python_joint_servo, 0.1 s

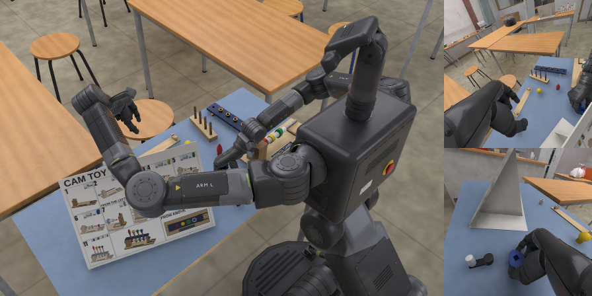R joints 68 18 -102 94 -121 29 -135, 357 124 756, -34 28 -90, 65 76 0, 22, tips 15 20 124, 15 70 125, 7 44 74, -10 40 66, -21 40 59. L joints 84 56 -61 69 110 -83 -20, 537 330 1050, -22 -26 -94, -77 64 0, 23, tips 15 -21 124, 15 -73 125, 6 -43 74, -10 -40 66, -22 -39 60. Torso joints 280. Base. Camera -320 740 1878, 52 -46 -72, -67 -74 0
right.servo_j([1.179, 0.311, -1.776, 1.644, -2.108, 0.515, -2.359])
right.gripper.move(0.022)
right.move_thumb(0.015, 0.020, 0.124)
right.move_index(0.015, 0.070, 0.125)
right.move_middle(0.007, 0.044, 0.074)
right.move_ring(-0.010, 0.040, 0.066)
right.move_little(-0.021, 0.040, 0.059)
left.servo_j([1.469, 0.985, -1.062, 1.213, 1.921, -1.446, -0.350])
left.gripper.move(0.023)
left.move_thumb(0.015, -0.021, 0.124)
left.move_index(0.015, -0.073, 0.125)
left.move_middle(0.006, -0.043, 0.074)
left.move_ring(-0.010, -0.040, 0.066)
left.move_little(-0.022, -0.039, 0.060)
torso.move(0.280)
base.move(0.000, 0.000, 0.000)

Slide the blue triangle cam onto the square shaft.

right.servo_j([1.186, 0.317, -1.770, 1.662, -2.111, 0.526, -2.348])
right.gripper.move(0.006)
right.move_thumb(0.016, 0.031, 0.122)
right.move_index(0.016, 0.061, 0.123)
right.move_middle(0.007, 0.044, 0.071)
right.move_ring(-0.010, 0.040, 0.063)
right.move_little(-0.021, 0.040, 0.057)
left.move_middle(0.006, -0.044, 0.073)
left.move_little(-0.021, -0.039, 0.059)
